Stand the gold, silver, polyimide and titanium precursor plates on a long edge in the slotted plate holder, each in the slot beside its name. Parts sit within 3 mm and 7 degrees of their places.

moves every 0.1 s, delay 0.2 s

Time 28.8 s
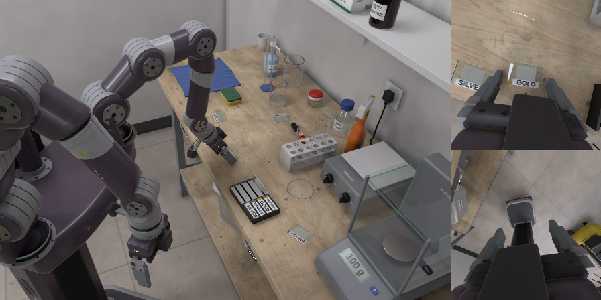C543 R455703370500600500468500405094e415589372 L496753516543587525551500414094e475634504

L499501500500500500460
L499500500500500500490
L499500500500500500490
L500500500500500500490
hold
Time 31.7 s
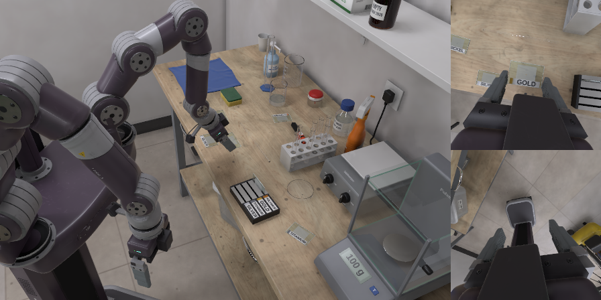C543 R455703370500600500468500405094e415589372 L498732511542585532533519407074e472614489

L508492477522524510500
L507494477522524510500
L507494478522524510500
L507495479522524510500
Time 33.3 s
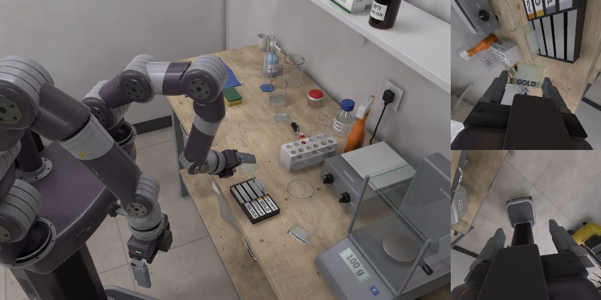C543 R455703370500600500468500405094e415589372 L511729476566555551426560530074e483630442

L505507488521524510500
L505508489521524509500
L504509491518522509500
L503509494515518508500
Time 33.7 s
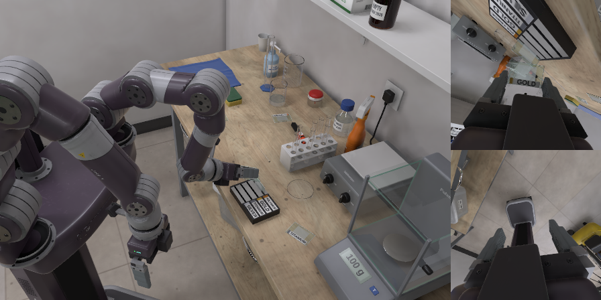C543 R455703370500600500468500405094e415589372 L514732470575550543437533570074e485637440

L502507497511513505500
L501507499508509503500
L500505499504505502500
L499504499
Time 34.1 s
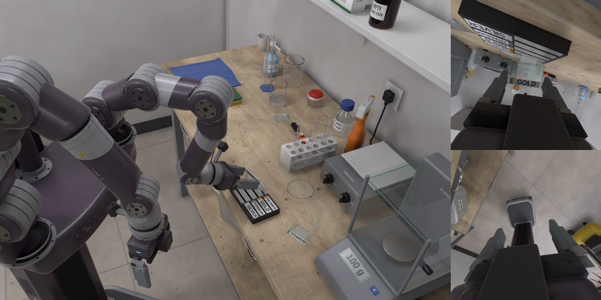C543 R455703370500600500468500405094e415589372 L515736468579550535454511588074e487642442

L499502500
hold
hold
hold
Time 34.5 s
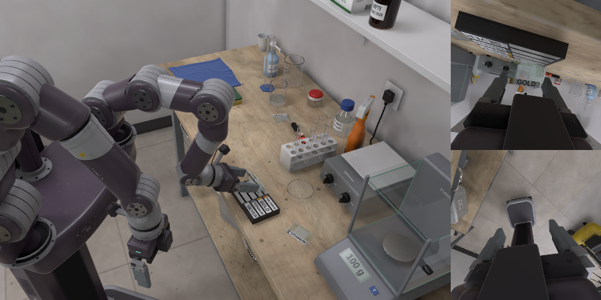C543 R455703370500600500468500405094e415589372 L516738468580550534457509590074e487643443

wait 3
L500501500
L500504500500499499500
L500505500
L499504501
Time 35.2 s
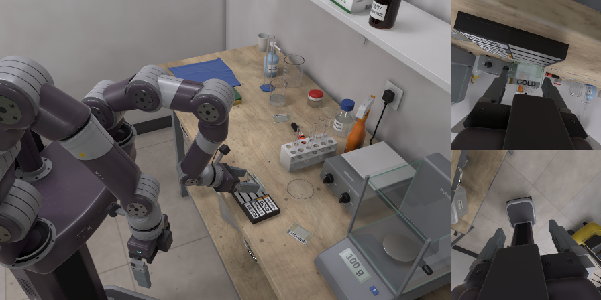C543 R455703370500600500468500405094e415589372 L516739468580550534456509589074e488644442

L498502502
L498501503501500500500
L499502501503500502500
L500503499505500503500
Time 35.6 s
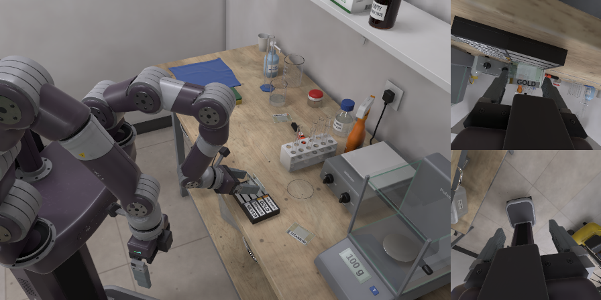C543 R455703370500600500468500405094e415589372 L516740468580550535456509589074e488646443

L500505498505500502500
L500506498504500502500
L500506499
L499505500
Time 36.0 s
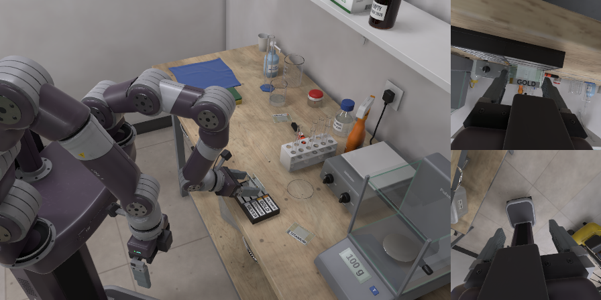C543 R455703370500600500468500405094e415589372 L516743468578550538456501590074e488647440

L499503500
L499502500
hold
L499501500500500500500
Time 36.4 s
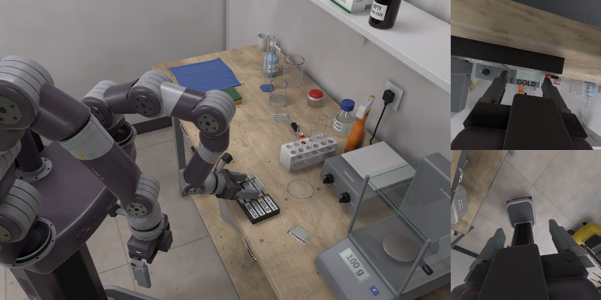C543 R455703370500600500468500405094e415589372 L516744468578550538456500590074e488649439

hold
hold
L499500500499500500520
hold
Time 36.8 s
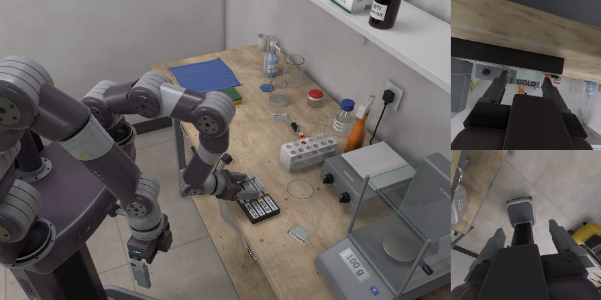C543 R455703370500600500468500405094e415589372 L516744468578550539456499590074e488649439

hold
hold
hold
hold
hold
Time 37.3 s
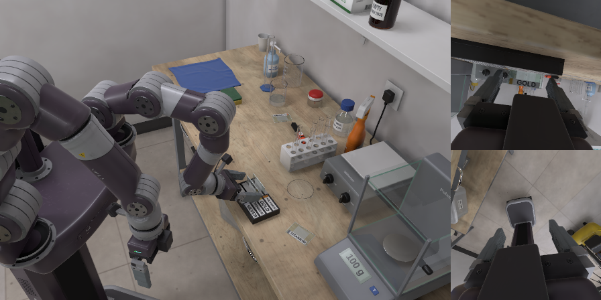C543 R455703370500600500468500405094e415589372 L516745468578550538456500590094e488649439

hold
L500500501
hold
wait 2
L497493499
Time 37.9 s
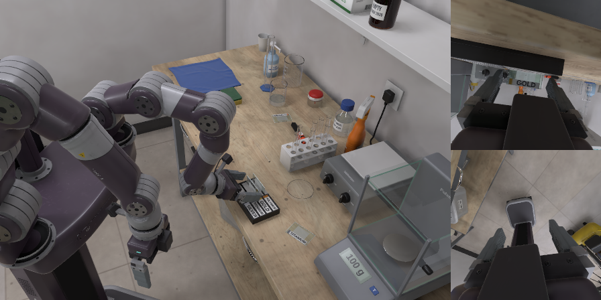C543 R455703370500600500468500405094e415589372 L516745468578550538456500590094e488650440

L496486497
L498479492499499500500
L502476486497498499500
L506477481490492495500
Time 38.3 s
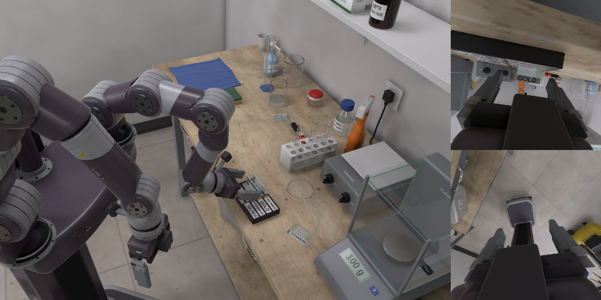C543 R455703370500600500468500405094e415589372 L516740466577550538455501589094e486644438

L509481479482485491500
L511485479478481488500
L513487479476479487500
L514489480476478487500
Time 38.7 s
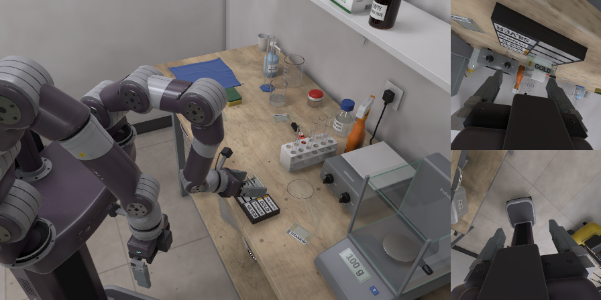C543 R455703370500600500468500405094e415589372 L519732458576551541442525577094e481634431

L514491481477478487500
L514493482478478487500
L514493482478478486500
L514494483477477487500
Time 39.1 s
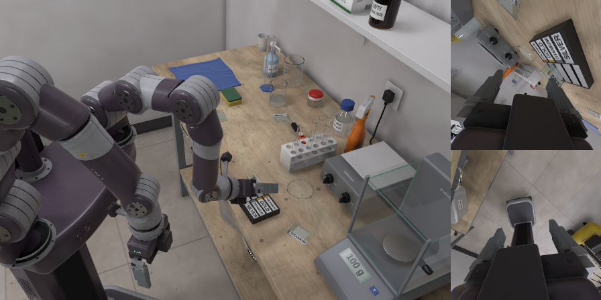C543 R455703370500600500468500405094e415589372 L526728450571551548430559541094e477630426

L514495485477478487500
L514496486478478488500
L513497487477478488500
L512498488477477489500
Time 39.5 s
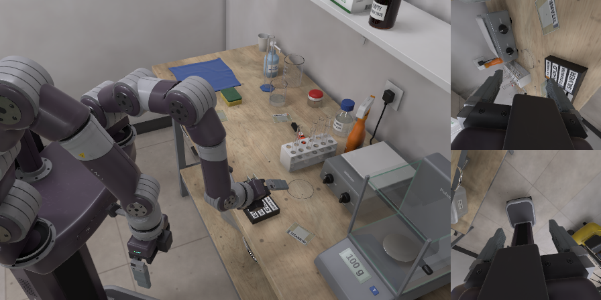C543 R455703370500600500468500405094e415589372 L532727443565555553438578494094e476629424

L511498489477477490500
L511498490477477491500
L511498490476477491500
L511500491476476491500
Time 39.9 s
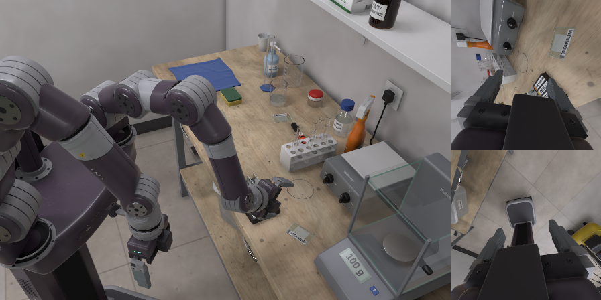C543 R455703370500600500468500405094e415589372 L537726438555564553460576449094e477628424

L511501492477476492500
L510502493478476493500
L510503492478475494500
L509506492478474494500
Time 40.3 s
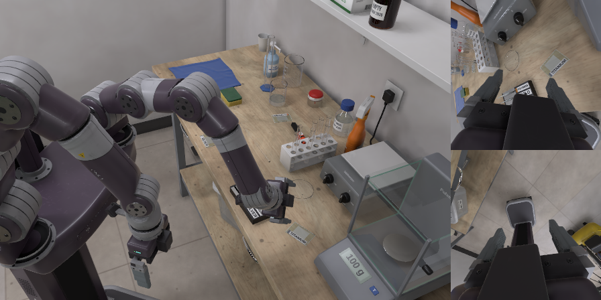C543 R455703370500600500468500405094e415589372 L542727434545576547493556417094e479629427

L509507493479474495500
L508508493479473495500
L508510493480472495500
L507513493482472495500
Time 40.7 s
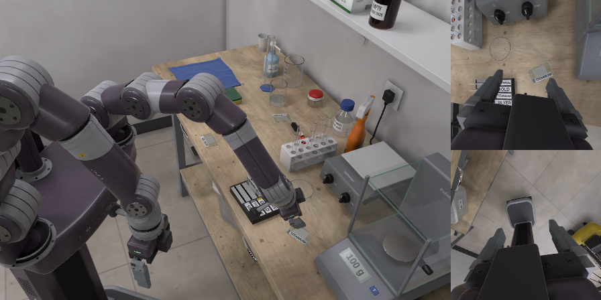C543 R455703370500600500468500405094e415589372 L546730430534586538532527409094e482632430

L507515494484472496500
L506518494487475496500
L504521495491481497500
L503521497495490498500
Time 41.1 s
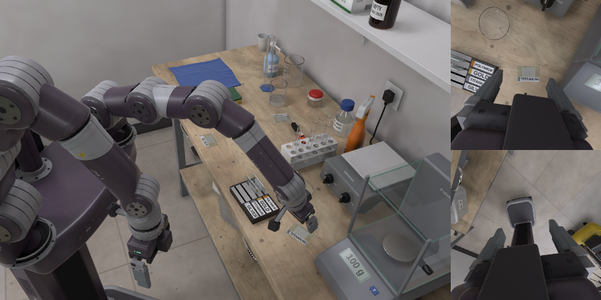C543 R455703370500600500468500405094e415589372 L550737427526592529567505426094e486639432

L502518498498497499500
L500512499
L499506500
hold
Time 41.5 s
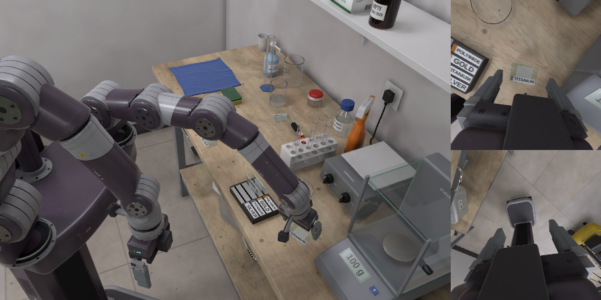C543 R455703370500600500468500405094e415589372 L551745426525593528574500433094e487647432

hold
hold
L498505500500501500500
L496511500
L495514501500501500500
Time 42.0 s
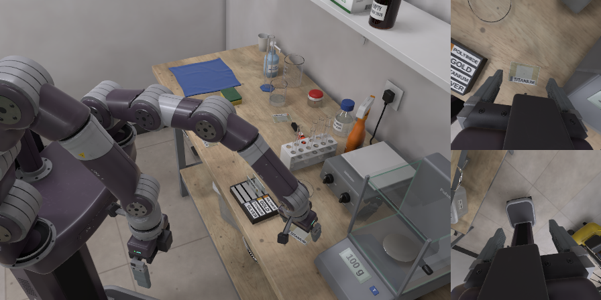C543 R455703370500600500468500405094e415589372 L551745426525593528574500433094e488648432

L497514501500501499500
L498512500500501499500
L498508500
L499503500
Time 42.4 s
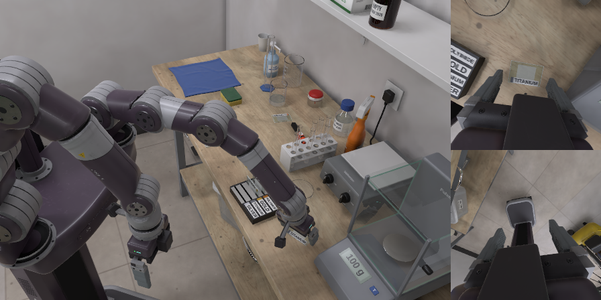C543 R455703370500600500468500405094e415589372 L550752426526593527573500432094e488652431

L499502500
hold
hold
hold
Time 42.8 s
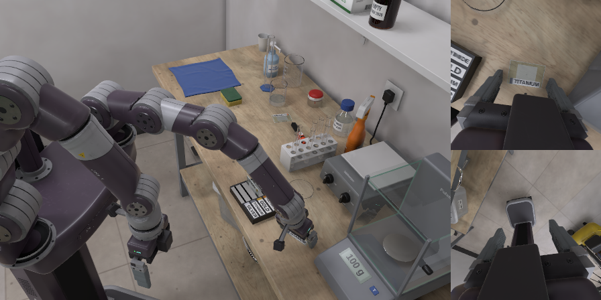C543 R455703370500600500468500405094e415589372 L550753426526593527573500431094e488653431

L498500500500500500460
L498500500500500500460
L498500501500500500460
L499500501500500500490
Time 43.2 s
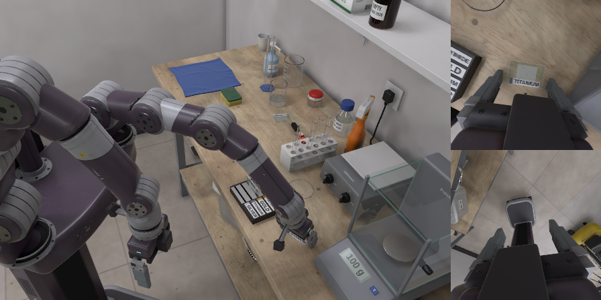C543 R455703370500600500468500405094e415589372 L550753426526593527573500431074e488653431

L499500501500500500490
L499500501500500500490
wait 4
L499497501
L499492501
L499484500
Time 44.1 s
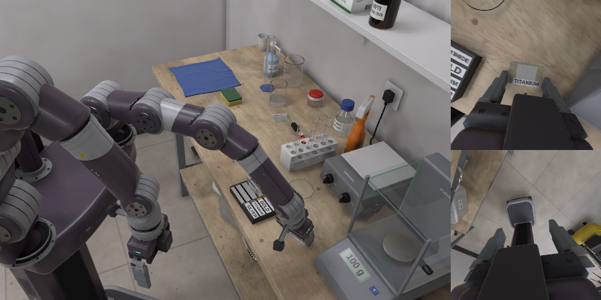C543 R455703370500600500468500405094e415589372 L550753426526593527573500431074e488653431

L498479500
L498477500
L499478500
L499483500
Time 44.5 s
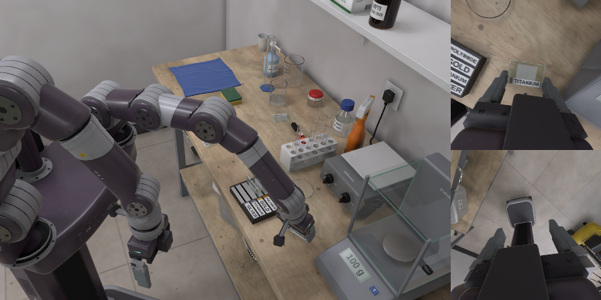C543 R455703370500600500468500405094e415589372 L549746426526593527573500431074e487646431

L499490501
hold
L500498500
hold
